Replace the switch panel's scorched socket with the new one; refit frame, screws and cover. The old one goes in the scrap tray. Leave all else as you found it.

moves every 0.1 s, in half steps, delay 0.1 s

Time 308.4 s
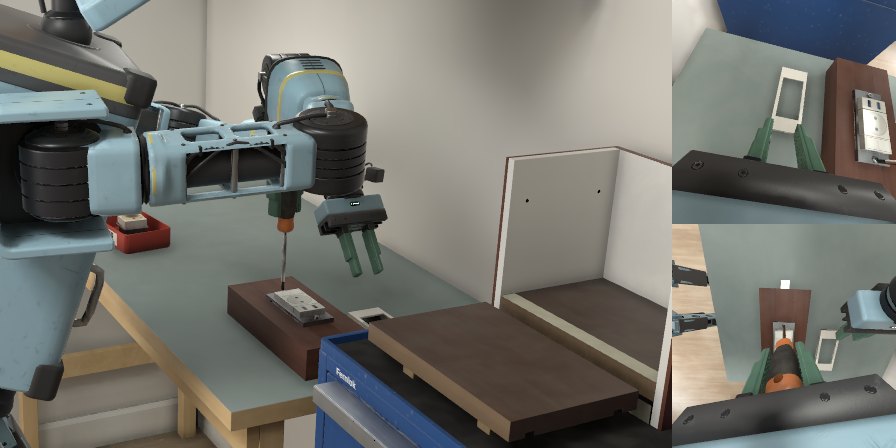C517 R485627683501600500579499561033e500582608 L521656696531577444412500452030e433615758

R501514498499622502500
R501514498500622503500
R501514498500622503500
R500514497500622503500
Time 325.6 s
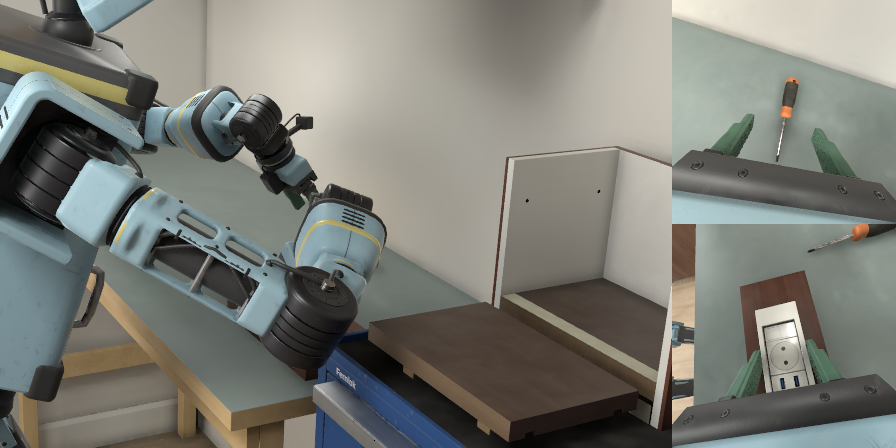C517 R492659671473582550588499548059e495623568 L497645741548582531554500416081e411616771

R500510500
R500508500
R500508500
R500508500
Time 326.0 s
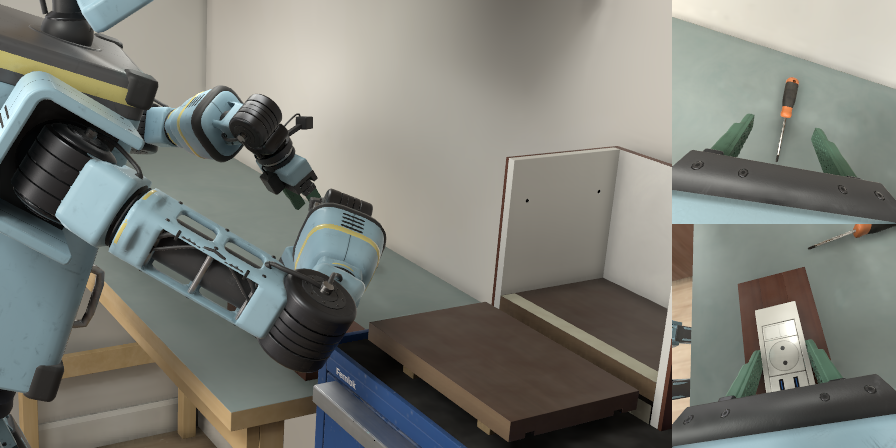C517 R492661671473582550588499548059e495624568 L497645741549582531554500416081e411616771

R500500500
hold
hold
hold
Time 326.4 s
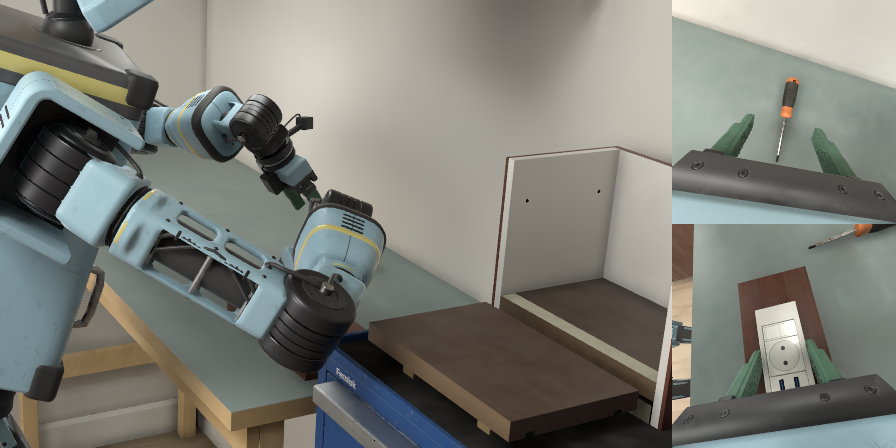C517 R492661671472582550588500548059e495624568 L497645741548582531554500416081e411616771

hold
hold
R502498501500500500519
hold
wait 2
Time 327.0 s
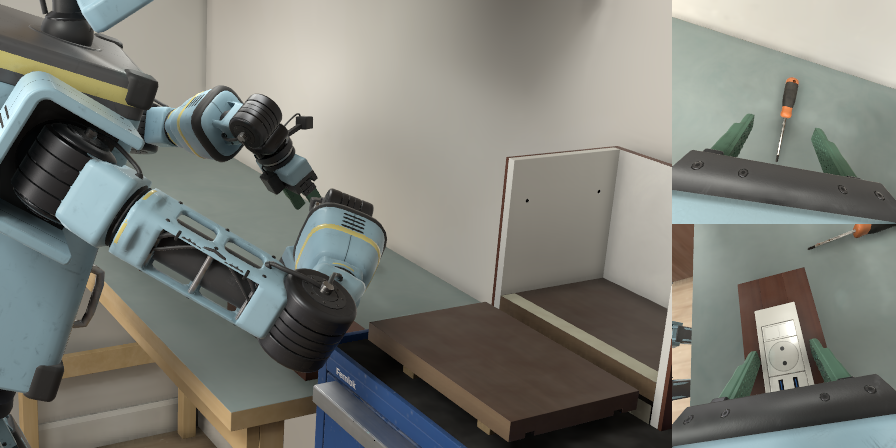C517 R492660671472582550588500548070e495624568 L497645741549582531554500416081e411616771

hold
R500490500
R500476500
R501454496
